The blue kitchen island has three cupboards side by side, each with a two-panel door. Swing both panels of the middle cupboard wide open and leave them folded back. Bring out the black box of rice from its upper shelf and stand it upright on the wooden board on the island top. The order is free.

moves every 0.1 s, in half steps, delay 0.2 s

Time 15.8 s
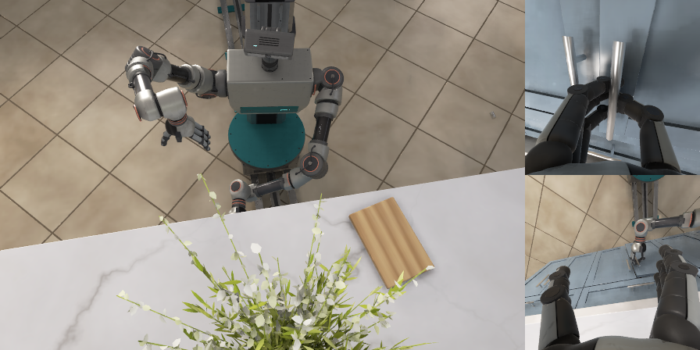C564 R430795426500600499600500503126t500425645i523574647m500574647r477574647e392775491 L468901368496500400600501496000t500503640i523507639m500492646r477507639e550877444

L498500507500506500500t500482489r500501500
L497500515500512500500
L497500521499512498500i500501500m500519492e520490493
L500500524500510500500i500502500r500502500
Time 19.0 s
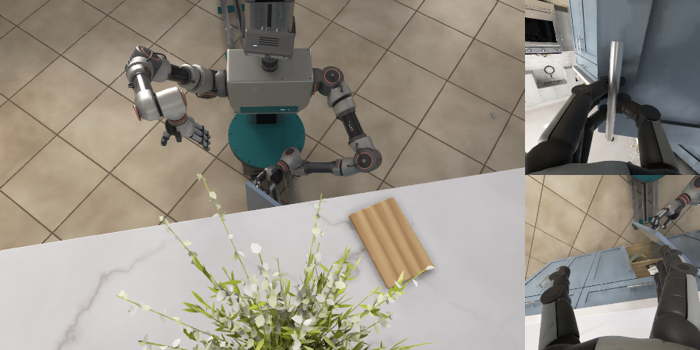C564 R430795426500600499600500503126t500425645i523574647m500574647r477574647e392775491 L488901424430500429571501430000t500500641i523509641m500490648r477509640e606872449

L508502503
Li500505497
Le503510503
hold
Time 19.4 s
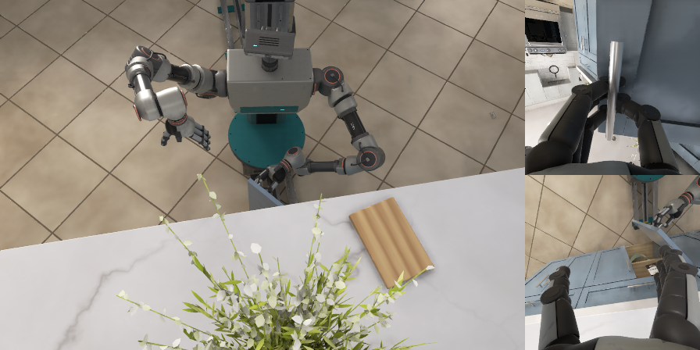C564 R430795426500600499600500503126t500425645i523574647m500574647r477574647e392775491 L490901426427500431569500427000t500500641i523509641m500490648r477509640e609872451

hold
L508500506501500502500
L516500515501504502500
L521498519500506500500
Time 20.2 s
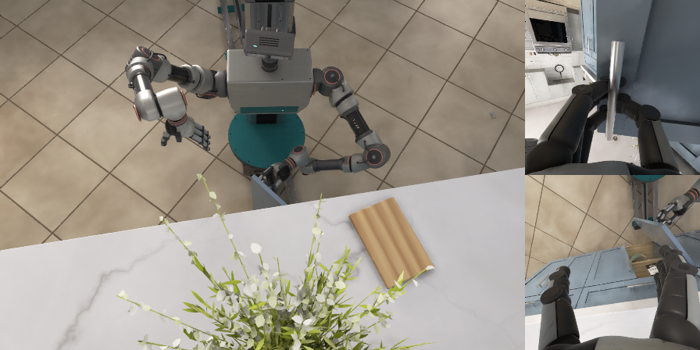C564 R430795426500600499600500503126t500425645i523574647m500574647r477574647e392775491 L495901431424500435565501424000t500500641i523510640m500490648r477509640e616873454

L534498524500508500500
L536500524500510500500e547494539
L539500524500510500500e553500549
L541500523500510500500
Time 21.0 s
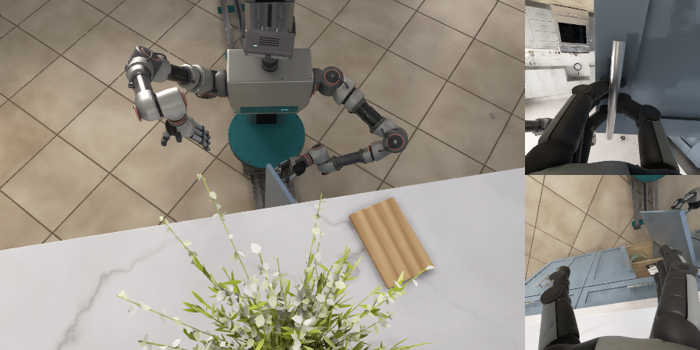C564 R430795426500600499600500503126t500425645i523574647m500574647r477574647e392775491 L511901442414500449551501414000t500501641i523510640m500491648r477510640e637869472

L540500513500508500500
L539500512500508500500t500481487i500504498m500523490
L538500510500508500500e526476533
L533500508500506500500
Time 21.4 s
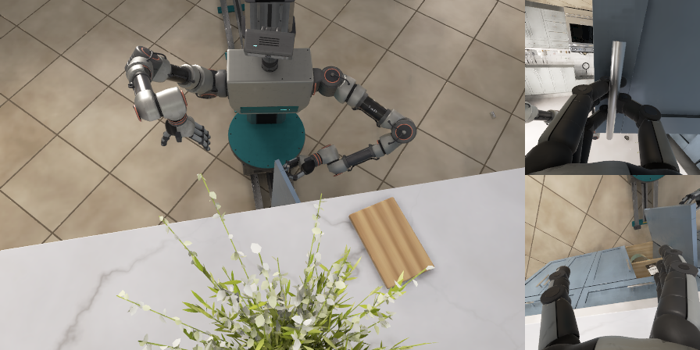C564 R430795426500600499600500503126t500425645i523574647m500574647r477574647e392775491 L519901445410500456544501410000t500501641i523510640m500491648r477510640e644862479

L531500508500506500500e519482528
L526500506500506500500
L522500505e514490522
L513500502500500500500i500504497
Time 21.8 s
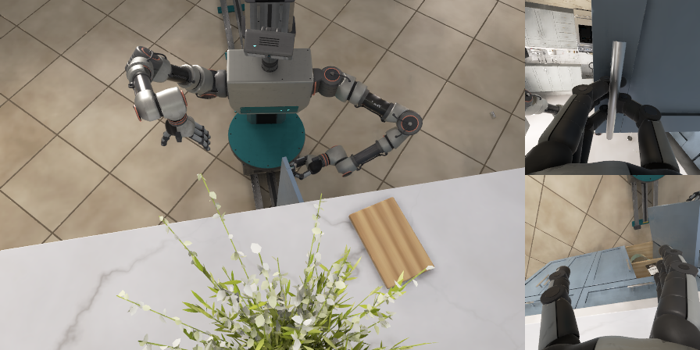C564 R430795426500600499600500503126t500425645i523574647m500574647r477574647e392775491 L526901447407499462538501407000t500501641i523510641m500491648r477509640e649857485

hold
hold
hold
L506500500500498500500
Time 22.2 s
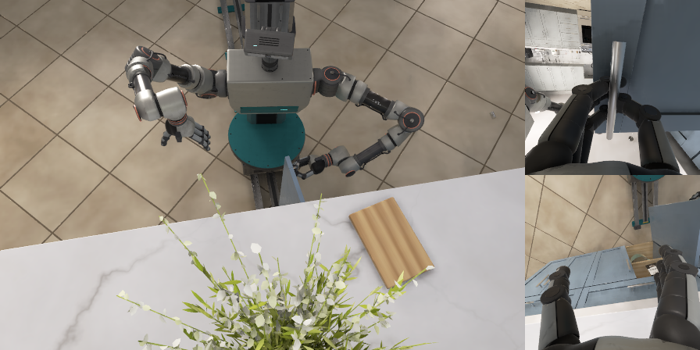C564 R430795426500600499600500503126t500425645i523574647m500574647r477574647e392775491 L529901448406500465535501406000t500501641i523510640m500491648r477509640e650855487

L510498502500500500500i500504498e509500516
L513498502499500498500r500504498
L513498502499500498500
L513498502500502500500
L513498502e509498516
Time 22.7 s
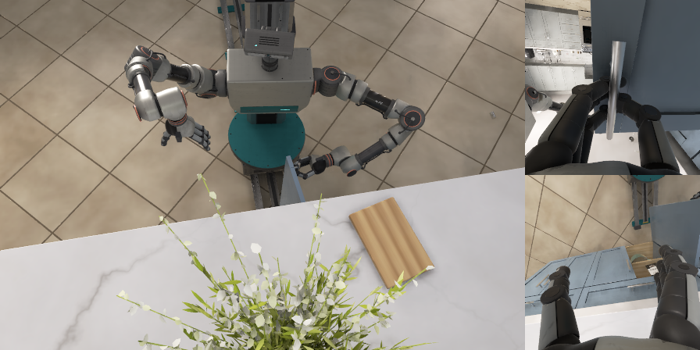C564 R430795426500600499600500503126t500425645i523574647m500574647r477574647e391774492 L531901448406500466534501406000t500501641i523509641m500491648r477509640e651854489

L511498504500500500500
L511498504500500500500i500505497
L511498501500500500500
L513498502500500500500
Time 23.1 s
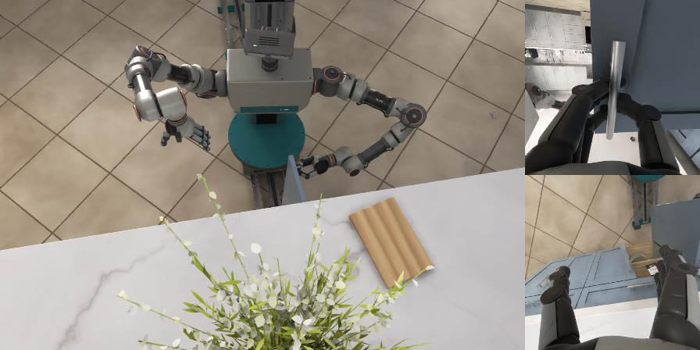C564 R430795426500600499600500503126t500425645i523574647m500574647r477574647e391775492 L533901449405500468532501405000t500501641i523509641m500491648r477509641e652853491

L513498502500500500500
L511498501500502500500
L511498501
L511498501499500498500
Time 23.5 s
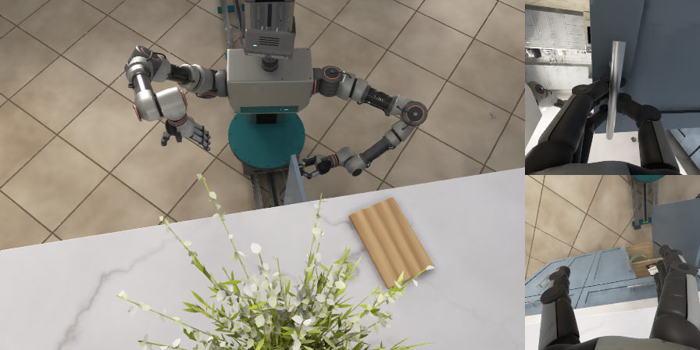C564 R430795426500600499600500503126t500425645i523574647m500574647r477574647e391775492 L535901449405500469531501405000t500501641i523510641m500491648r477509641e653851493

L511498501
L511498501
L511500501500500500500
L513500502
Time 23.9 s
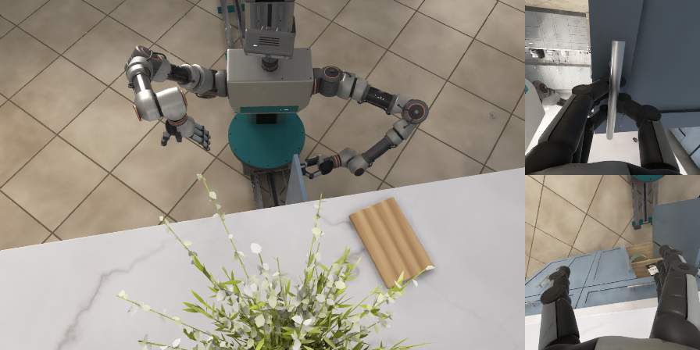C564 R430795426500600499600500503126t500425645i523574647m500574647r477574647e391775492 L538901449404500472528500404000t500501641i523509641m500491648r477509641e654849494

L514498501
L513498500
L511498501500500500500
L511498501
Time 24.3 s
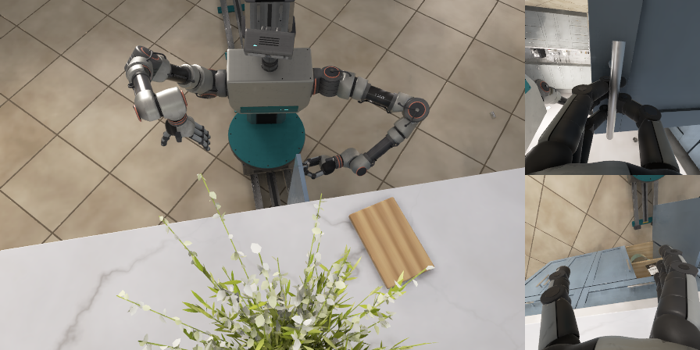C564 R430795426500600499600500503126t500425645i523574647m500574647r477574647e391775492 L541901449404500473527501404000t500501641i523509641m500492648r477509641e654848496

L511498501
L511498501
L513498500500500500500e507502518
L513498500
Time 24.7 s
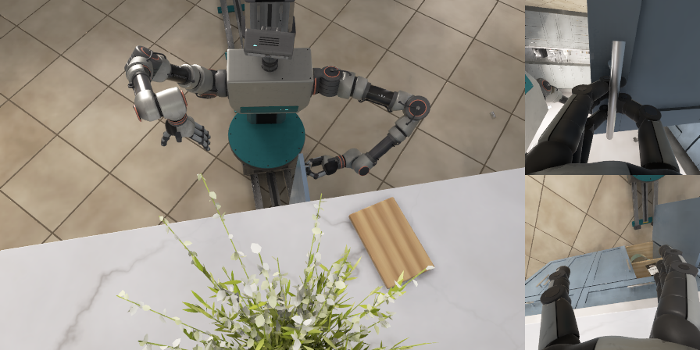C564 R430795426500600499600500503126t500425645i523574647m500574647r477574647e391775492 L543901449404500473527501404000t500501641i523509641m500492648r477509641e655847497

L511498498
L510498499500500500500e506502516
L513498500
L513498500
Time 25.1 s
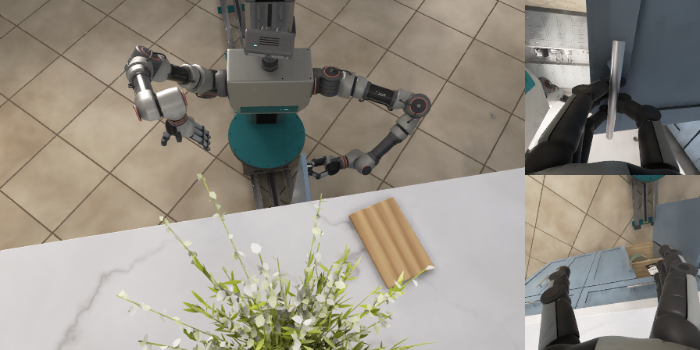C564 R430795426500600499600500503126t500425645i523574647m500574647r477574647e391775492 L546901449403500474526501403000t500501641i523509641m500492648r477509641e656847500

L511498498500500497500
L511498498
L511500498500500500500
L511500498
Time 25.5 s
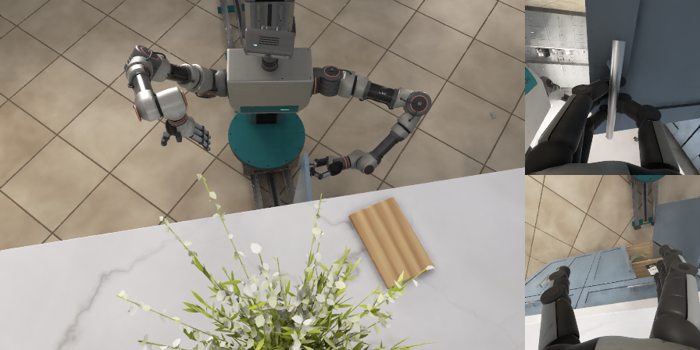C564 R430795426500600499600500503126t500425645i523574647m500574647r477574647e391774492 L548901449403500475525501403000t500501641i523509641m500492648r477509641e657847502

L511500498r500505497
L511500498500500500500t500481488
L511500498
L500500500
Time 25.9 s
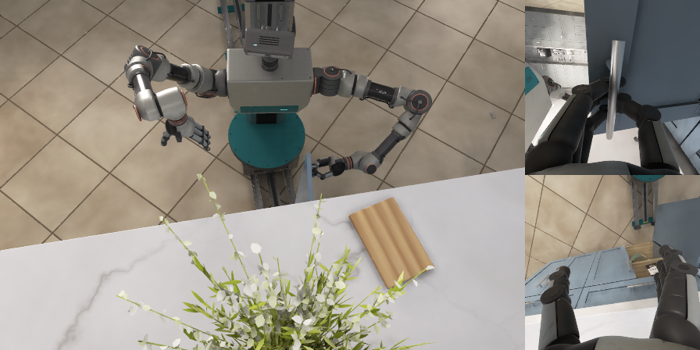C564 R430795426500600499600500503126t500425645i523574647m500574647r477574647e391774492 L551901449403500476524501403000t500501641i523509641m500492648r477509641e657847504

L498500501i500507496m500523489r500507496
hold
hold
hold
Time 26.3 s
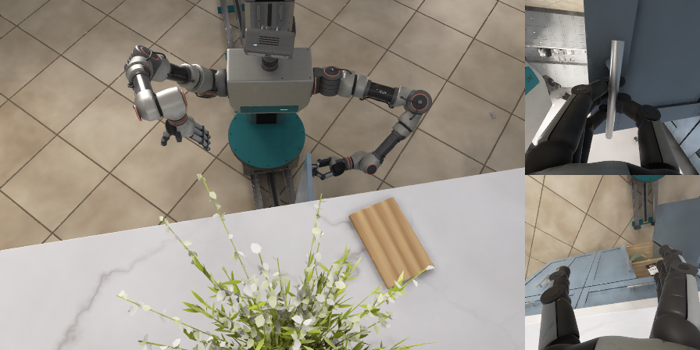C564 R430795426500600499600500503126t500425645i523574647m500574647r477574647e391774492 L551901449403500476524501403000t500501641i523508641m500492648r477508641e657847503

hold
L503500500
L507500499
L511500498
L516500497499502498500
L500500500500500500500
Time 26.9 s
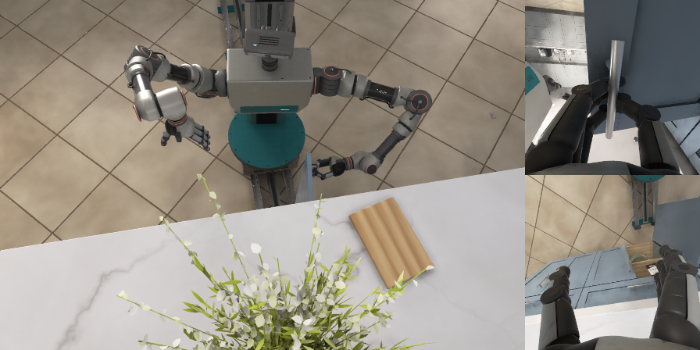C564 R430795426500600499600500503126t500425645i523574647m500574647r477574647e391774492 L551901449403500477523501403000t500501641i523509641m500492648r477509641e657847503

Lt500480487i500506497r500506497
hold
L501500502
hold
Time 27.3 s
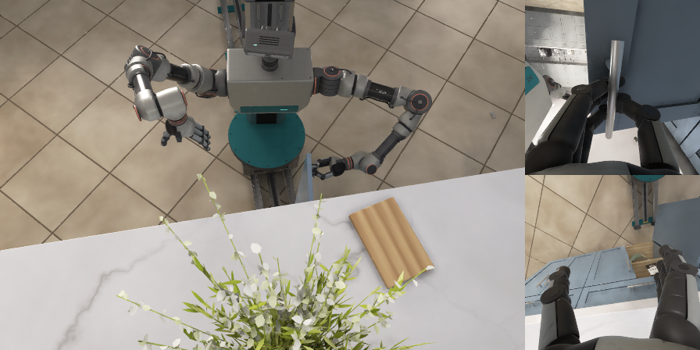C564 R430795426500600499600500503126t500425645i523574647m500574647r477574647e391774492 L551901449403500477523501403000t500501641i523508641m500492648r477508641e657847503

hold
Lt500487492i500504498m500516494r500504498
L501500502500498500500t500497499i500501500m500504499r500501500
Lt500501500i500499500m500499500r500499500
Lt500501500i500499500m500498500r500499500
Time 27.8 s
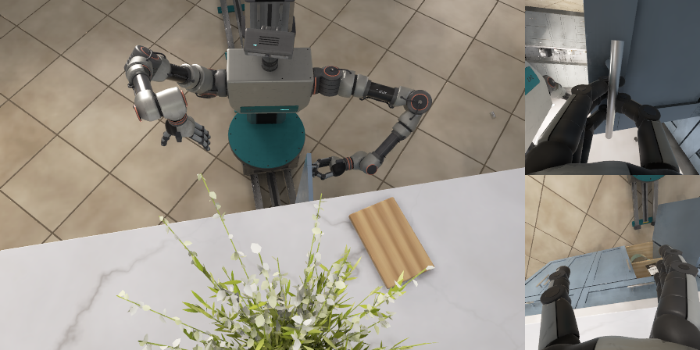C564 R430795426500600499600500503126t500425645i523574647m500574647r477574647e391774492 L551901449403500477523501403000t500501641i523508642m500492649r477508642e657847503

Lt500501499i500498499m500498499r500498499
Lt500502499i500498499m500497499r500498499
Lt500508501i500488501m500494499r500488501
Lt500516502i500478503m500491499r500478503
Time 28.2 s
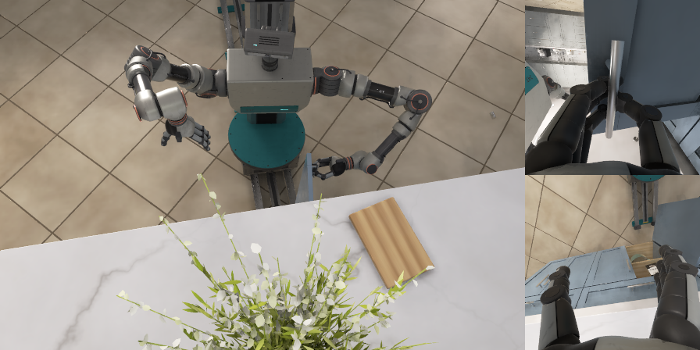C564 R430795426500600499600500503126t500425645i523574647m500574647r477574647e391774492 L551901449403500476524501403000t500503642i523506643m500490649r477506643e657847504

Lt500523503i500477504m500487499r500477504
Lt500524502i500479503m500485499r500479503
Li500482502m500487500r500482502
Lt500510501i500487501r500487501
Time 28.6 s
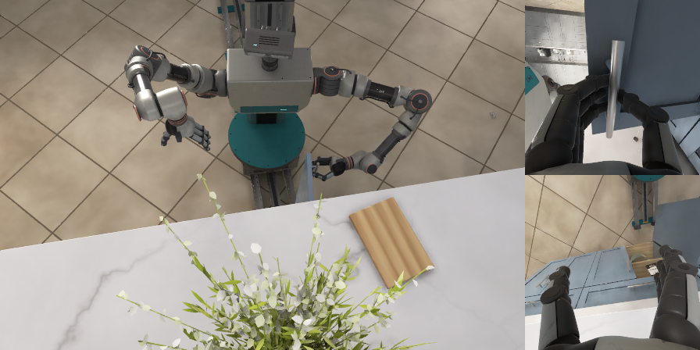C564 R430795426500600499600500503126t500425645i523574647m500574647r477574647e391774492 L551901449403500476524501403017t500516643i523488645m500482647r477488645e657847504

Lm500496500
hold
hold
L501500502
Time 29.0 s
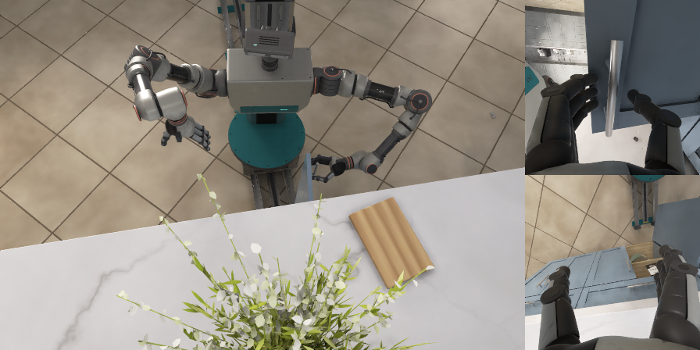C564 R430795426500600499600500503126t500425645i523574647m500574647r477574647e391774492 L551901449403500476524501403045t500532645i523471646m500470647r477471647e657847504

L504500502
L504498502
L504498502
L507500502
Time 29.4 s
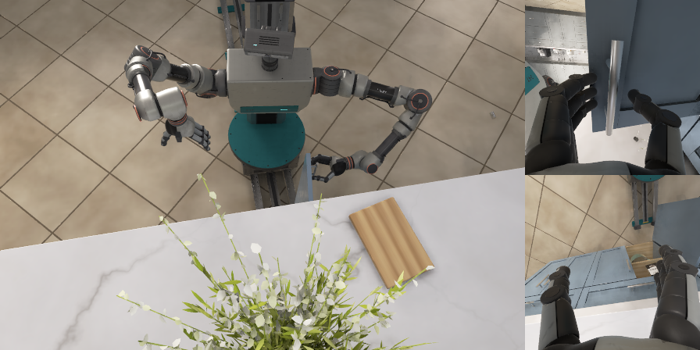C564 R430795426500600499600500503126t500425645i523574647m500574647r477574647e391774492 L552901449403500476524501403046t500533645i523470646m500469647r477470647e657847505

L513502502
L521502503
L529502507
L540504510498500504500e511516543
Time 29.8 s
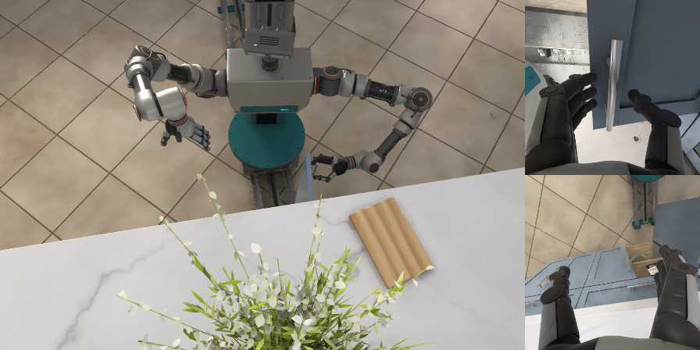C564 R430795426500600499600500503126t500425645i523574647m500574647r477574647e391774492 L553901449403500476524501403046t500533645i523470646m500469647r477469647e658847506

Re500500500 L549510511497500508500
L549516511496500511500e505520527
Re497496500 L544516512498500513500
L538516510499500511500e501518510
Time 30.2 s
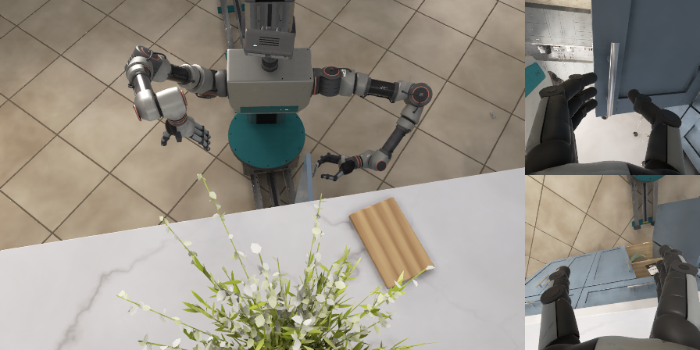C564 R430795426500600499600500503126t500425645i523574647m500574647r477574647e391775492 L563902452403495476524500403046t500533645i523470646m500469647r477469647e660849514

Re498494501 L529512507498500510500
L521510506498502507500e500512503
Re496494501 L513504502498502504500
Le501508504
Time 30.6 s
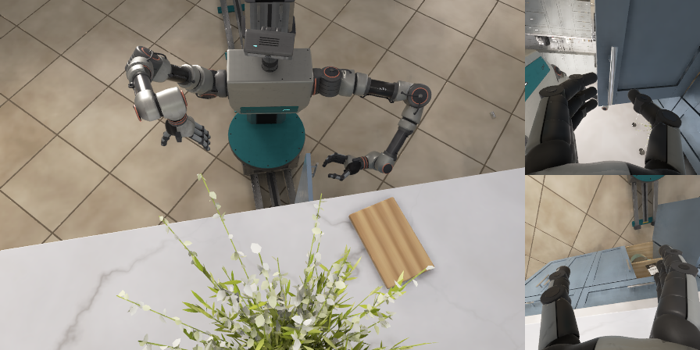C564 R430795426500600499600500503126t500425645i523574647m500574647r477574647e392775491 L571905454404488476524501403046t500533645i523470647m500469647r477469647e660851516

Re497496500
Le501506507
Re497494500
Le500504506
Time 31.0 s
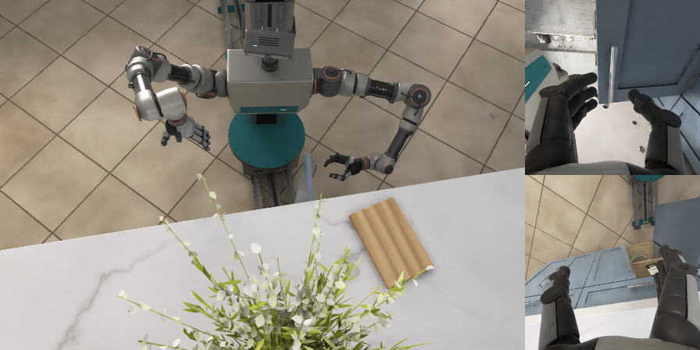C564 R430795426500600499600500503126t500425645i523574647m500574647r477574647e392775491 L572906454404486477523501403046t500533645i523470647m500469647r477469647e660852515

hold
hold
hold
hold
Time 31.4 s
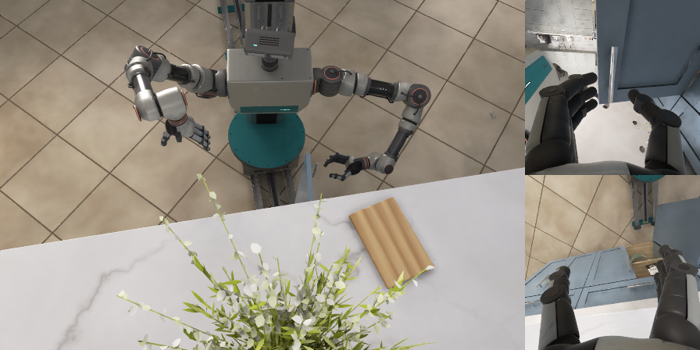C564 R430795426500600499600500503126t500425645i523574647m500574647r477574647e391775491 L572906454404486477523501403046t500533645i523470647m500469647r477469647e660853516

R498500501
R493502504500500497500
R485504507499498493500e483500517
R478508511499498490500e477500528 L500500500
R473510515500496487500e470504533
R469514516498496483500e465510536
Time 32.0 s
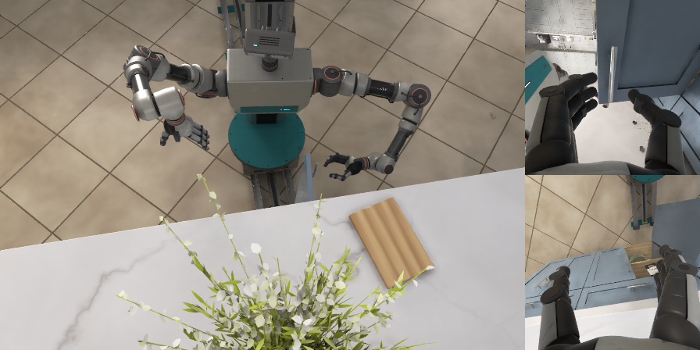C564 R429795427502600499600499503126t500425645i523574647m500574647r477574647e389775493 L572906454404486477523501403046t500533645i523470647m500469647r477469647e660852516

R464516520497496479500e458516544
R463520524498494476500e454520550
R464526528497494471500e449526554
R464530528496494464500e444534558
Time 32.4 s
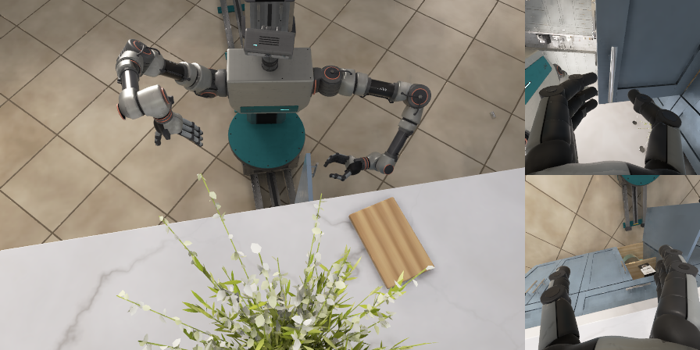C564 R423798430513599498599487506126t500425645i523574647m500574647r477574647e382777501 L572906454404486477523501403046t500533645i523470646m500469647r477469647e660852516

R467534529496494459500e442544558
R474538528495492454500e439554558
R482542528491492450500e440564556
R491542526492492444500e441574554
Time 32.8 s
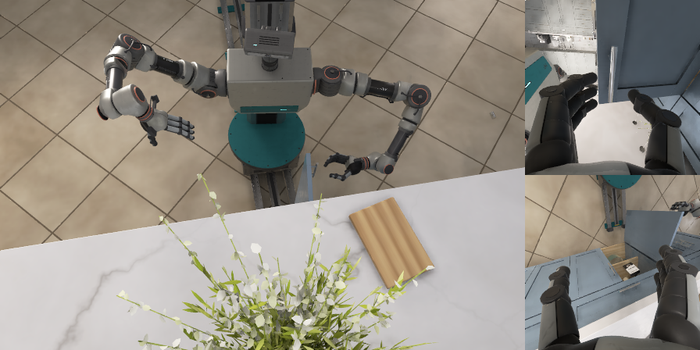C564 R415804436537593497593464511126t500425645i523574647m500574647r477574647e370784514 L572906454404486477523501403046t500533645i523470647m500469647r477469647e660852516

R501542523492492438500e442584547
R511540516491492434500e446594538
R522536513491494431500e451604526
R533530508493494430500e456610514
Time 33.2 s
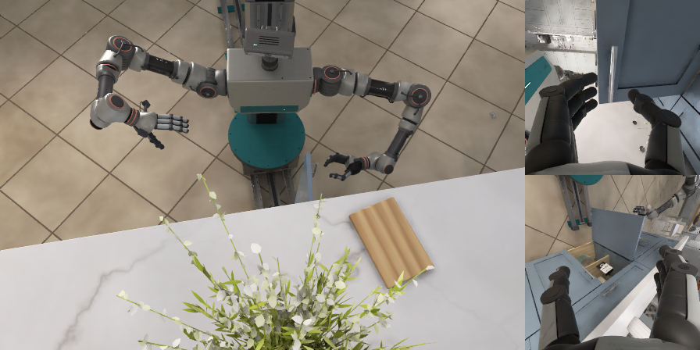C564 R413813443575566495566427520126t500425645i523574647m500574647r477574647e356800525 L572906454404486477524501403046t500533645i523470647m500469647r477469647e660852516

R542518503496492425500e463612497
R538496499502490416500
R516470489510492410500
R486458475514494409500
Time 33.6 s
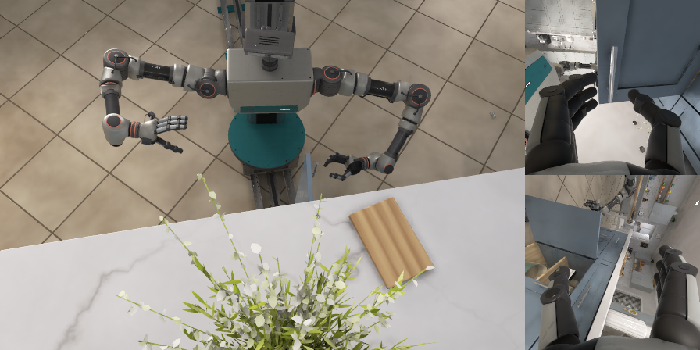C564 R420818445598517498517405527126t500425645i523574647m500574647r477574647e347824528 L572906454404486477523501403046t500533645i523470647m500469647r477469647e660852516

R463462460518498411500
R452478444522502415500
R449500428529506420500
R451524418536510425500e505552459
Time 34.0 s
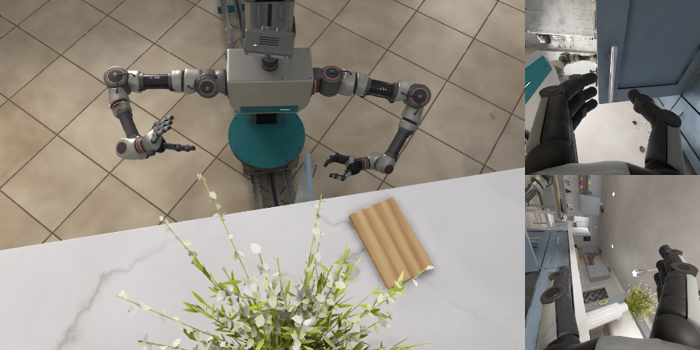C564 R419810440588452500453414517126t500424645i523574647m500574647r477574647e344842522 L572906454404486477523501403046t500533645i523470646m500469647r477469647e660852516

R461548412541512431500e508544457 Le500502503
R476572410545512438500e511538454
R493590411549512447500e512534453
R508606417554510456500
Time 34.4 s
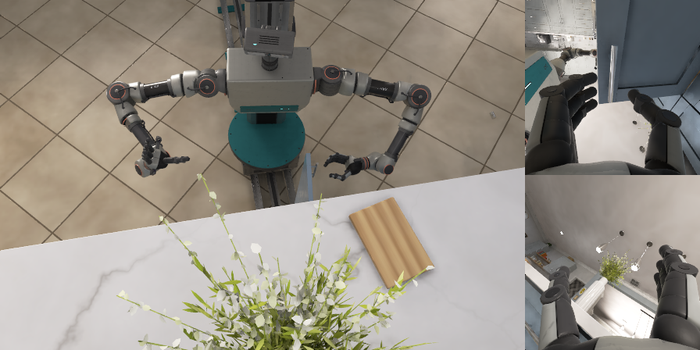C564 R408815422548415478413450503126t500424645i523574647m500574647r477574647e345854512 L572906454404486477523501403046t500533645i523470647m500469647r477469647e660852516

R523618425558508466500e513526457
R537626439559506473500e515514456
R549626453560506481500e516512457
R556626468558502487500e516510460
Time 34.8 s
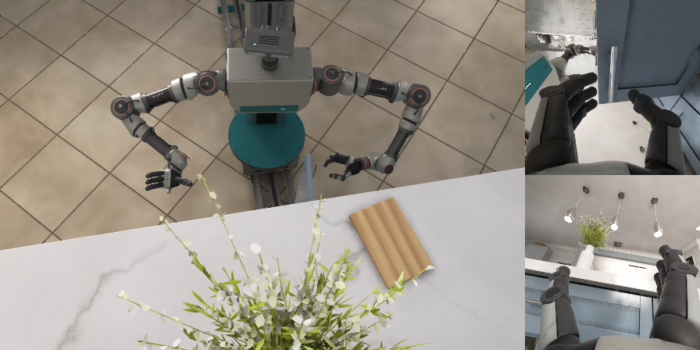C564 R409834405519417447402479496126t500424645i523574647m500574647r477574647e349862502 L572906454404486477523501403046t500533645i523470647m500469647r477469647e660853516

R561622482554500493500e514508461
R561614495553498497500e514506464
R561606506548494501500e514502467 Le500496497
R559594513544492502500
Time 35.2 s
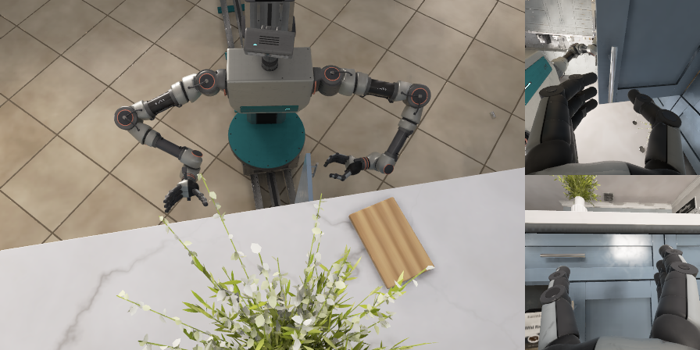C564 R421863396509445417400495493126t500424645i523574647m500574647r477574647e353865492 L572906454404486477523501403046t500533645i523470646m500469647r477469647e660853517

R553580515539492503500e512494474
R547566518534490503500
R538554517528488502500e507488484
R530544514523490502500
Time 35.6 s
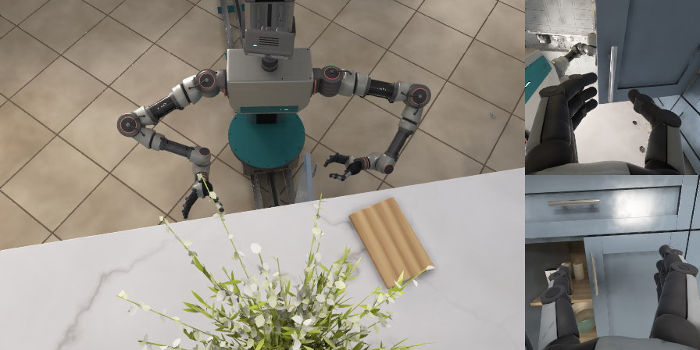C564 R435888398513480403401498487126t500424645i523574647m500574647r477574647e356865485 L572906454404486477524501403046t500533645i523470647m500469647r477469647e660852516

R523530512518492503500
R516520510513494502500e502490493
R507510505507496499500 Le501504507
hold
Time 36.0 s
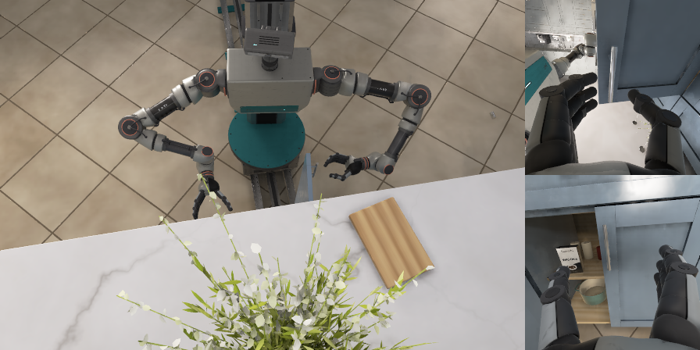C564 R443898401521498402402499479126t500424645i523574647m500574647r477574647e357864482 L572906454404486477523501403046t500533645i523470647m500469647r477469647e660852515

hold
R500498500
hold
R502500496t500503500i500497500m500497500r500497500
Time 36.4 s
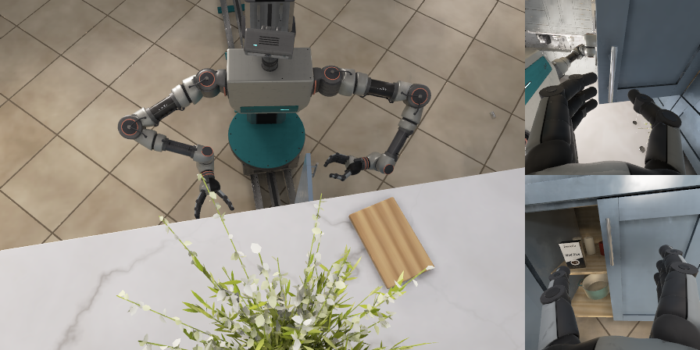C564 R444900402522501403403500478126t500424645i523574647m500574647r477574647e357863482 L572906454404486477523501403046t500533645i523470647m500469647r477469647e660852516

R505502485500502500500t500509500i500491500m500491500r500491500
R509502471t500512500i500488500m500488500r500488500
R513502460498502501500t500510500i500489500m500489500r500489500
R517502452498504501500t500508499i500489499m500489499r500489499
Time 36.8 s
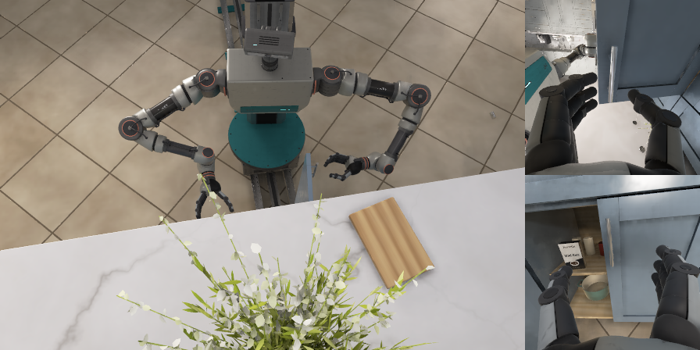C564 R445900400522501402402500478120t500430646i523567647m500567647r477567647e358864480 L572906454404486477523501403046t500533645i523470646m500469647r477469647e660852516

R517504446501504502500t500507500i500489500m500489500r500489500e530500456
R518504445501504502500t500506500i500489500m500489500r500489500 Le500500500
R518502448t500507500i500488500m500488500r500488500
R517504452500504500500t500507500i500488500m500488500r500488500
